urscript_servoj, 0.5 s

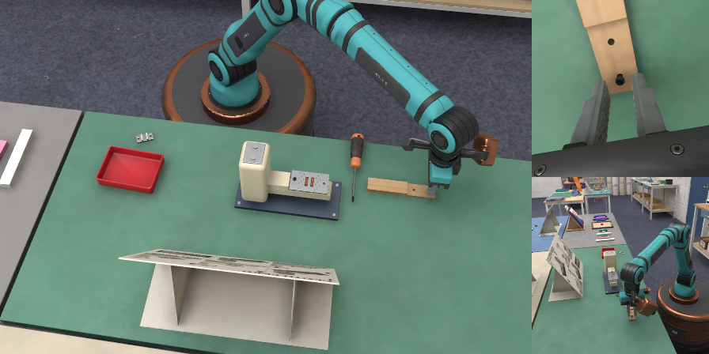R joints -46 28 69 0 83 -43, 669 625 36, 0 0 -100, -100 1 0, 22. Camera 1518 351 1295, -54 -9 -83, -14 99 -2
servoj([-0.7997, 0.4873, 1.2007, -0.0043, 1.4482, -0.7557])
rq_move(204)

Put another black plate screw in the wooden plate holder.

servoj([-0.7523, 0.4348, 1.2441, -0.0040, 1.4572, -0.8031])
